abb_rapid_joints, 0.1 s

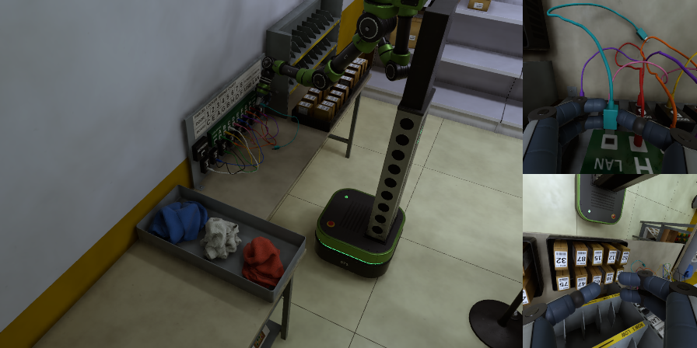R joints 39 -17 143 -1 -108 -138, 300 -323 367, 10 46 -88, -24 87 43, 22, tips 0 -20 130, 12 18 131, -12 19 130. L joints -14 28 59 -36 -92 -77, 626 141 192, 4 -6 -100, 6 100 -6, 11, tips 0 15 127, 12 -13 130, -12 -12 130. Torso joints 811. Base. Camera -316 1896 1490, 35 -66 -67, -88 -48 1
T_ROB_R: MoveAbsJ [39.0,-16.8,142.9,-0.7,-107.7,-137.7], vmax, fine, tool0;
T_ROB_R: g_MoveTo 21.7;
T_ROB_R: Set_thumb [0.0,-20.0,129.5];
T_ROB_R: Set_index [11.5,18.4,130.6];
T_ROB_R: Set_middle [-11.5,19.1,130.4];
T_ROB_L: MoveAbsJ [-14.4,27.5,59.0,-36.2,-91.5,-77.4], vmax, fine, tool0;
T_ROB_L: g_MoveTo 10.5;
T_ROB_L: Set_thumb [0.0,15.1,126.9];
T_ROB_L: Set_index [11.5,-13.0,130.2];
T_ROB_L: Set_middle [-11.5,-12.1,130.1];
Set_torso [811.4];
Set_base [0.0,0.0,0.0];

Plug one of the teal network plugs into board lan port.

T_ROB_R: MoveAbsJ [39.1,-16.9,143.0,-0.7,-107.7,-137.8], vmax, fine, tool0;
T_ROB_R: g_MoveTo 21.5;
T_ROB_R: Set_thumb [0.0,-20.2,129.6];
T_ROB_R: Set_index [11.5,18.7,130.7];
T_ROB_R: Set_middle [-11.5,19.2,130.5];
T_ROB_L: MoveAbsJ [-14.8,29.1,55.2,-37.7,-89.6,-74.5], vmax, fine, tool0;
T_ROB_L: g_MoveTo 0.0;
T_ROB_L: Set_thumb [0.0,2.5,119.4];
T_ROB_L: Set_index [11.5,-2.1,123.6];
T_ROB_L: Set_middle [-11.5,-0.2,122.4];
Set_base [0.0,0.1,0.0];
